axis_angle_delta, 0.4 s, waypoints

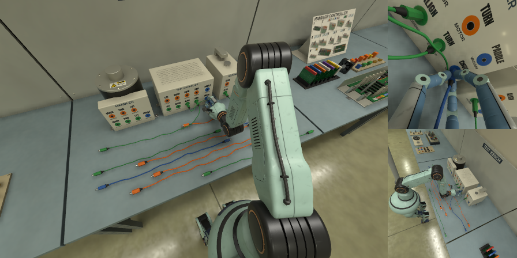R 585 -131 51, 97 0 -24, 12 -87 49, 7, tips 0 -11 146, 10 5 146, -11 6 146. Base. Head -22 55. Camera 38 183 670, 53 -22 -82, -38 -93 0

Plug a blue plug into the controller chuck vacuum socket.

position: 0.8 -0.1 0.0; gripper: 0.7; thumb: 0.0 1.8 -1.1; index: -2.3 -1.4 -1.6; middle: 2.3 -1.2 -1.6
base: 0.0 0.0 0.0
